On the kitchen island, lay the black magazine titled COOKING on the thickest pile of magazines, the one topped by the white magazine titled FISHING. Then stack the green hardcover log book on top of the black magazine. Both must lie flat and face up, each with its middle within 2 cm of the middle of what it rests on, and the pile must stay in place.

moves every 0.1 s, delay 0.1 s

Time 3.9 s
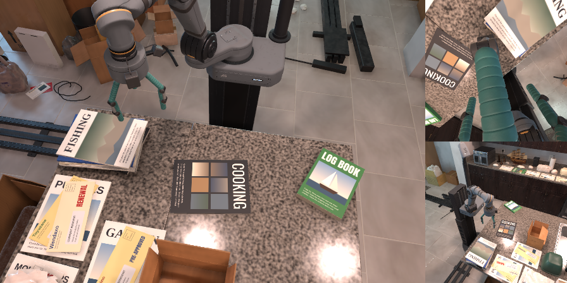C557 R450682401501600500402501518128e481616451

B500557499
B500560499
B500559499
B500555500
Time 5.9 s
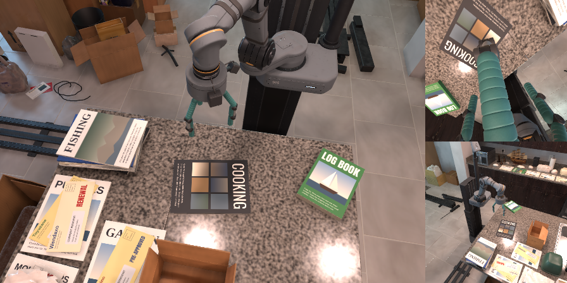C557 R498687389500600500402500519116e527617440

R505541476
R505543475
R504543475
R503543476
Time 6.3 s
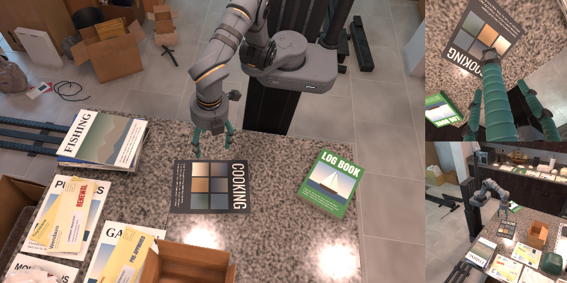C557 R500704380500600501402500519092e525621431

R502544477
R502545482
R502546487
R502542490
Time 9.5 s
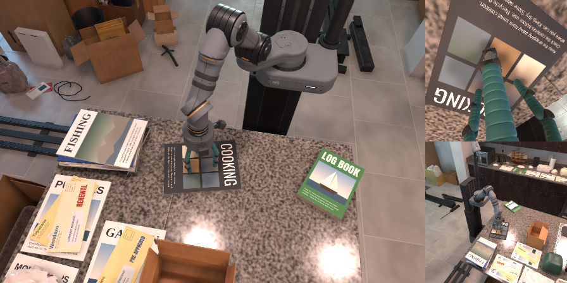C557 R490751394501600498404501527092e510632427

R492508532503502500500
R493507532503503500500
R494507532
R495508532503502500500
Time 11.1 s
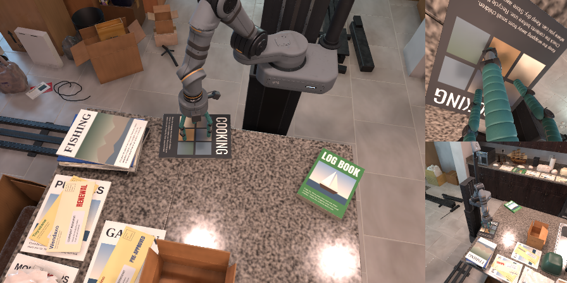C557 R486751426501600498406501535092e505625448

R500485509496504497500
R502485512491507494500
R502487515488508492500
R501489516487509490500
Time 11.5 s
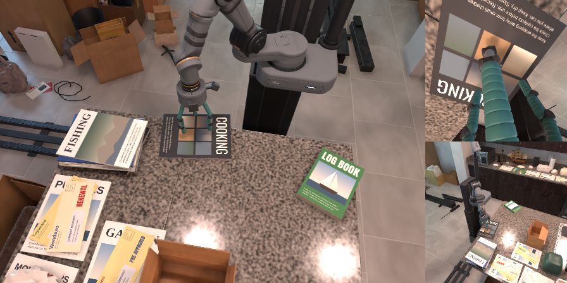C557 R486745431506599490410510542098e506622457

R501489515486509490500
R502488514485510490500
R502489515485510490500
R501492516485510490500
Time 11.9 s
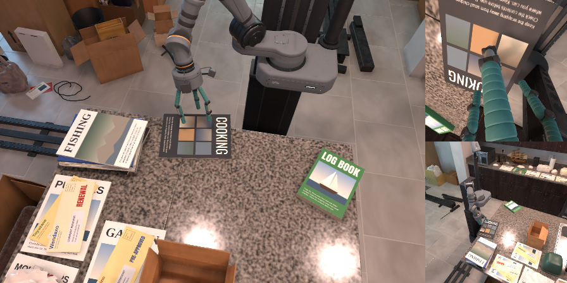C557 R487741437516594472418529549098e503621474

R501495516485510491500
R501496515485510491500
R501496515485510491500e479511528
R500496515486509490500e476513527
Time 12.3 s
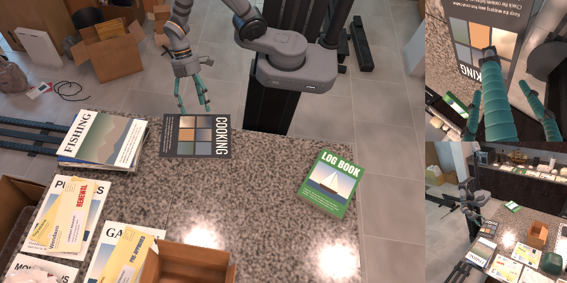C557 R488738445523581446433553551098e497624489

R501496513486509490500e477516529
R501497515486509491500e478518532
R502500514486510491500e477523533
R501504511487509490500
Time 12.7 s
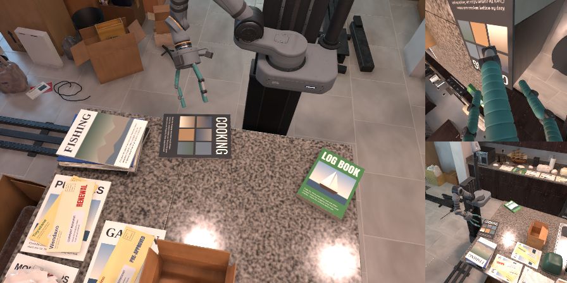C557 R488736451524564427449572546098e487631501

R500511507487509490500
R500516505487509491500
R500518505486510491500
R500519504486510491500
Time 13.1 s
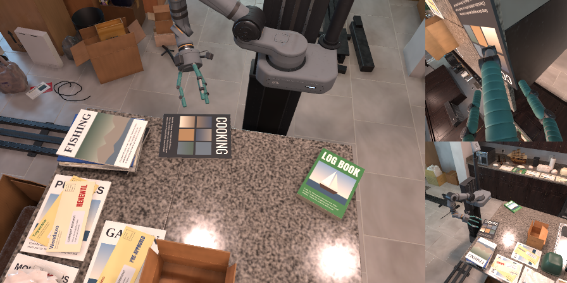C557 R488741454521544413466587535098e477647516

R500520503487510491500
R500519503487510491500
R500517501487510491500
R499514499488510491500e506551519
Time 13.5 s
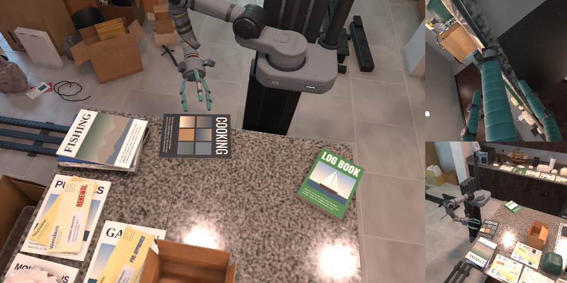C557 R488749456512521403484597519098e472672529

R499512497489509492500
R499509495490508492500e510539508
R499506497492506494500e510527505
R499504498495504496500
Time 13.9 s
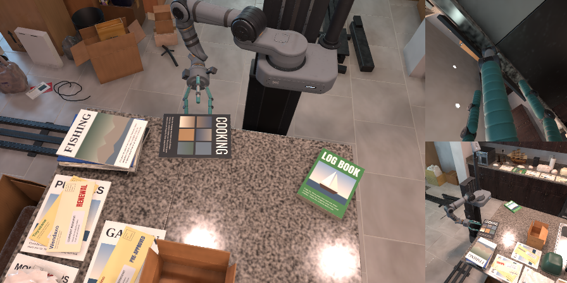C557 R487754454501503400498600503098e475693536

hold
R499501500
hold
R500500500500500500500
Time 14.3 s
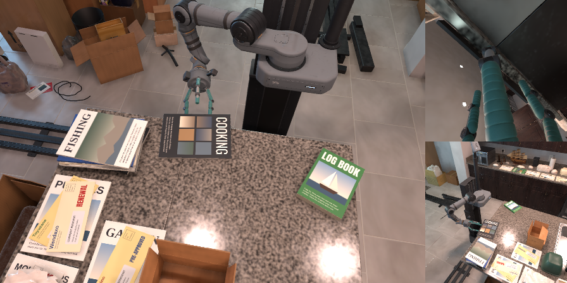C557 R487755454499500400500600500098e476698536

R500500498500500500460
R499500490500500500460
R498500482500500500460
R497500479500500500460
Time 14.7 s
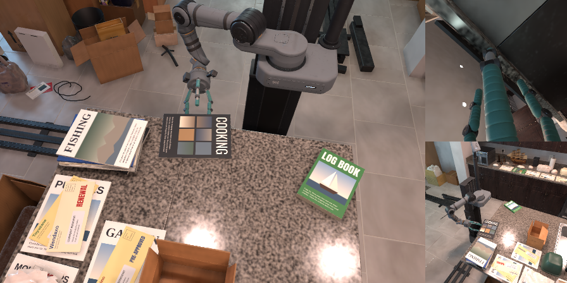C557 R487755451499500400500600500087e476698534

R498500481500500500460
R499500489500500500460
R499500497500500500460
R500500500500500500460
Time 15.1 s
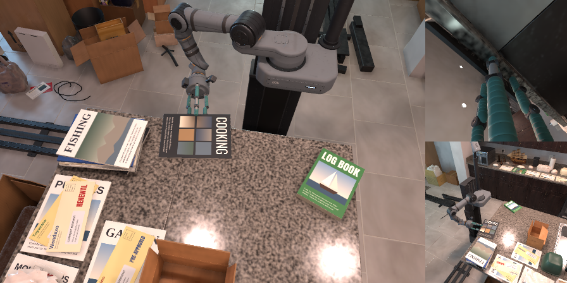C557 R486755445499500400500600500051e472698527

R500500500500500500460
R500500500500500500463
hold
hold
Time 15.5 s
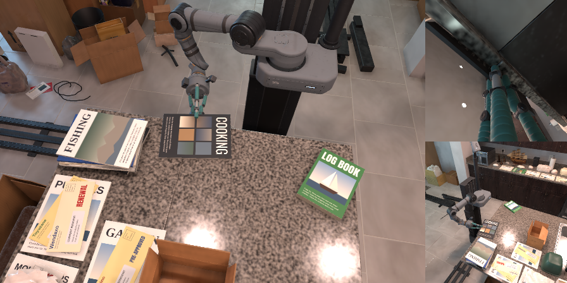C557 R486755445499500400500600500016e472698527

hold
R500491499
R500481498
R499470498
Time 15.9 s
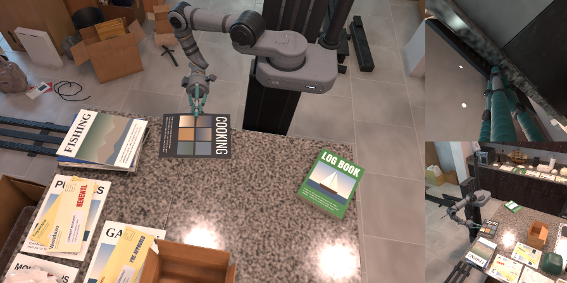C557 R486752444499501400500600501014e472697527

R498461499
R497453500
R497449501
R497451500
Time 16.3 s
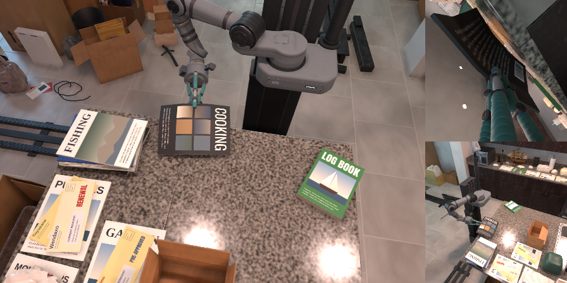C557 R485735444499503400500600503013e471679526

R497457500
R497467500
R497477500
R499488500
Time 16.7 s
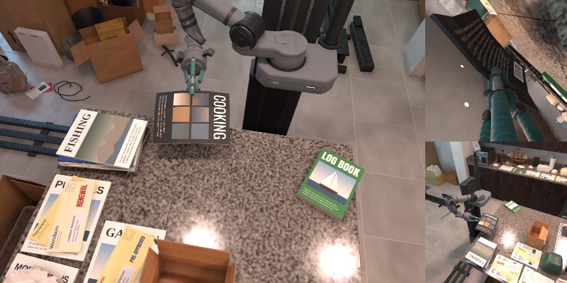C557 R483718444499502400500600502013e475660523

hold
hold
hold
hold
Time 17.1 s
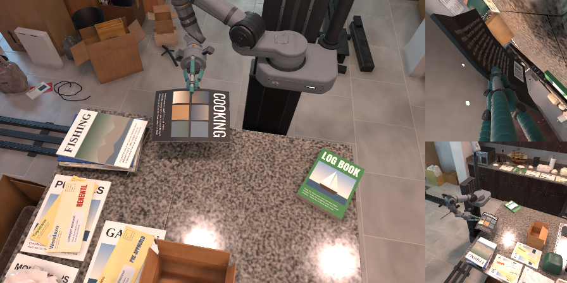C557 R483717444499501400500600501013e475658523

R500499500498500500500
R495500500498501500500
R488500499
R477501499499502500500
R466502499499503500500
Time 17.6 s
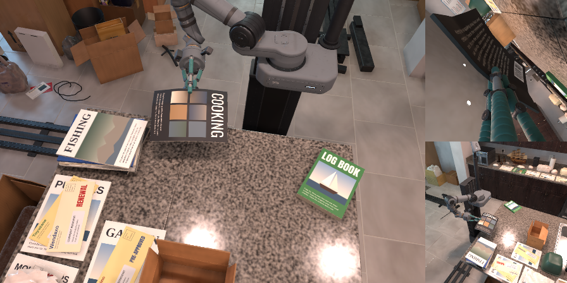C557 R481717444498500400500600500013e475658522

R458502499499504500500
R452502499499505500500
R449501498499505500500
R449500497499505500500
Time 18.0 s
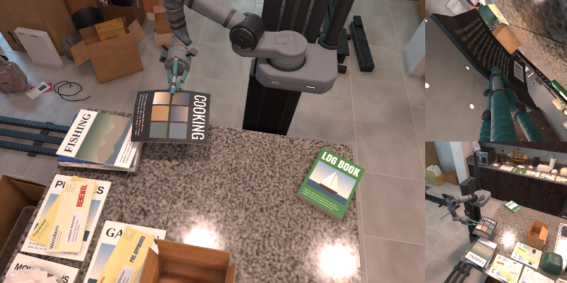C557 R463718443494500400500600500013e472659515

R448500498499506501500
R448500499499506501500
R447501499499506500500
R446501500499507500500
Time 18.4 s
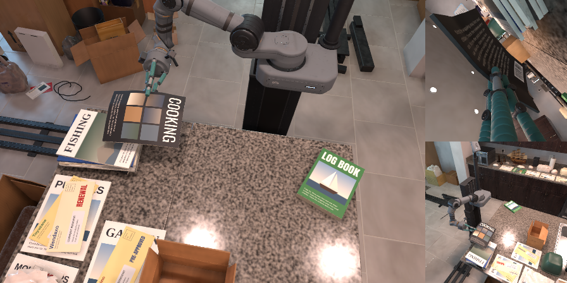C557 R441718442489500401500600500013e468663509

R446502500500506500500
R448501500500506500500
R456506500499506501500
R468515501499505501500
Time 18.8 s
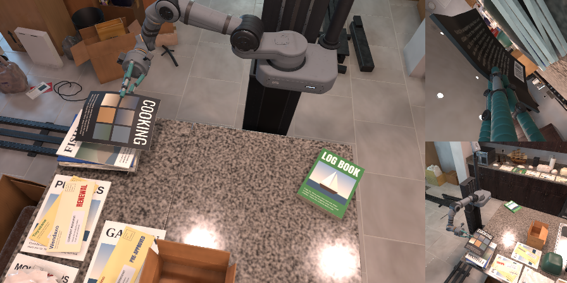C557 R419719441483500401501600500013e465671505

R481524502499504500500
R492530504
R498530504
R500525503
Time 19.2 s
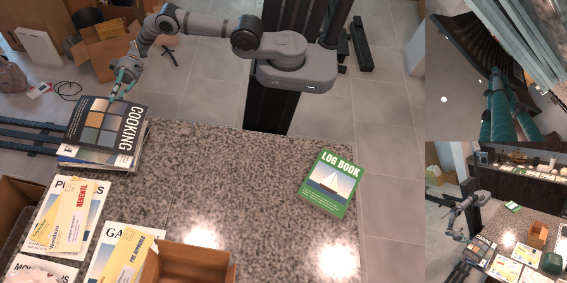C557 R409729442479500402500600500013e463685504

R501520501
R501515501
R501510501
hold
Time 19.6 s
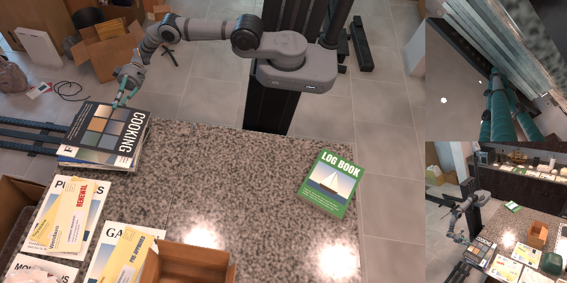C557 R410738442479499402500600499013e464695504

R500501500
hold
hold
hold
R500500500501500500540
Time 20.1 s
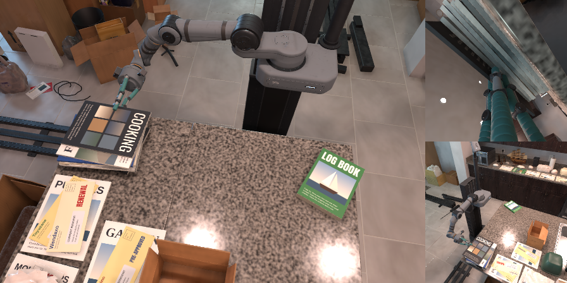C557 R410739442478499402500600499013e464696504

R500500500501500500540
R500500500500500500540
R500500500499500500540
R500500500500500500536
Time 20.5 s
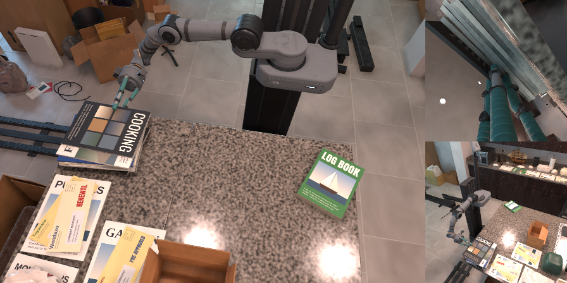C557 R410739442478500402500600500028e464695504

hold
hold
hold
hold
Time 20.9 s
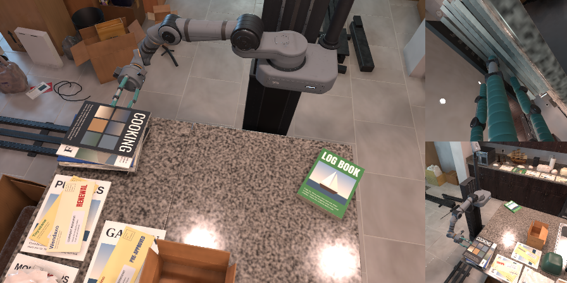C557 R410739442478500402500600500060e464695504

hold
R500500501
R501500508
R503499515
R505497522
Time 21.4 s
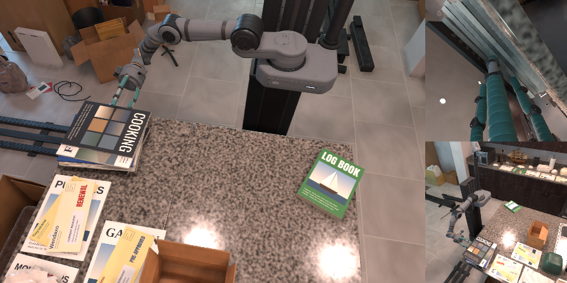C557 R410739445478500402500600500060e464695505

R506494524e503493521
R505489517
R503484506
R500489494
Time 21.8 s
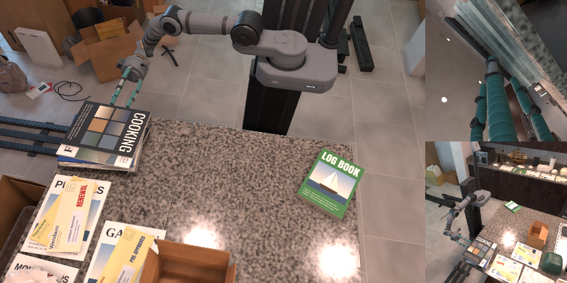C557 R412735453478500402500600500060e465692513

R498496487
R496499485
R495499484
R495500482
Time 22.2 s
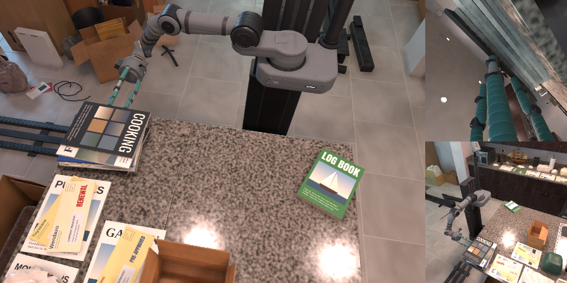C557 R411733448478500402500600500060e464688510

R495500481
R496500484
R497500488
hold
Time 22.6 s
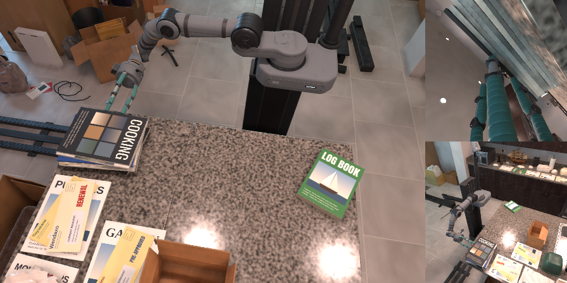C557 R409733441479500402500600500060e463689505

R499500498
hold
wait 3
R505496507500500500525
R511490513501499499500
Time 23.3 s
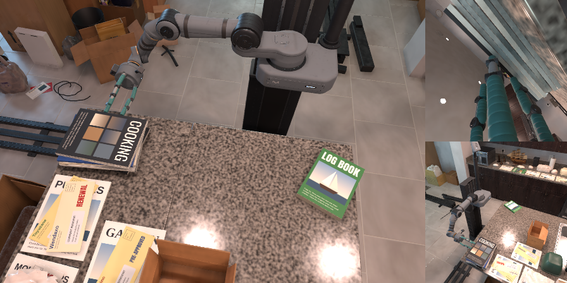C557 R409733440479500402500600500060e463689503

R521482510504497497500
R531475499507495495500
R539471488510493494500
R543472482512490493500
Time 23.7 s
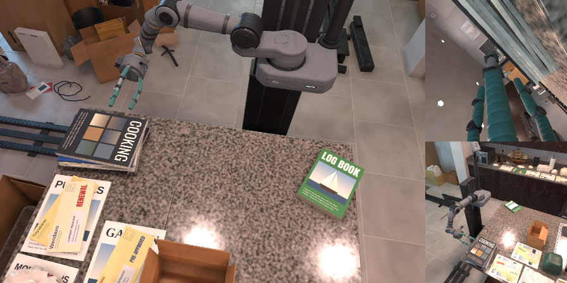C557 R417726443481507402504600506079e464673506

R545482478513488495500
R546494474514487499500
R546501470515486501500
R546504468515486502500
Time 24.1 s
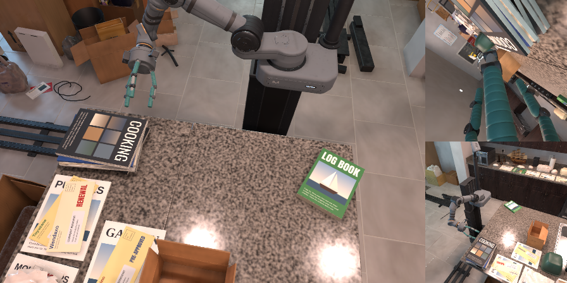C557 R436718434496526404508596526085e472650498

R545505470515486502500
R544505472515487502500
R543505472515487502500
R542505471515487502500
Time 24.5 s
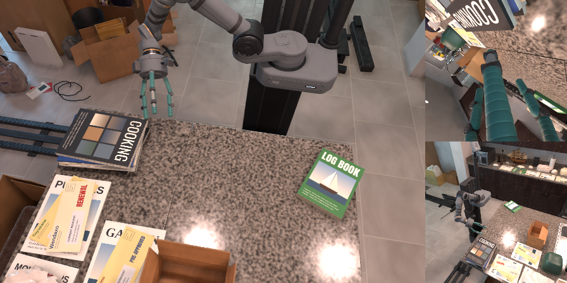C557 R456720422512547413498588548085e480636483

R542505471515487502500
R543505472515487502500
R543504472515487502500
R542504471515487502500
